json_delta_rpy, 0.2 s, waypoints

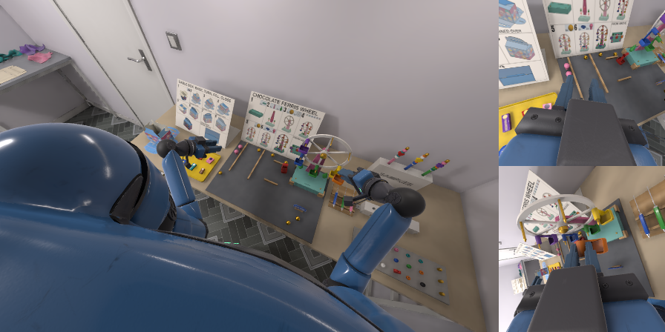R 539 -156 274, 61 45 -65, -15 -75 -65, 16. L 483 393 218, 76 -38 -53, -45 -89 0, 33. Base. Camera 93 31 823, 49 24 -84, 44 -90 0

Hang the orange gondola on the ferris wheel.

{"right": {"position": {"x": 19.2, "y": -1.8, "z": 12.8}, "rotation": {"roll": -0.2, "pitch": 0.5, "yaw": 6.5}, "grip": 0.10}, "left": {"position": {"x": 0.0, "y": 0.1, "z": 0.0}}, "base": {"forward": 0.1, "left": 0.0, "turn_left": 0.0}}
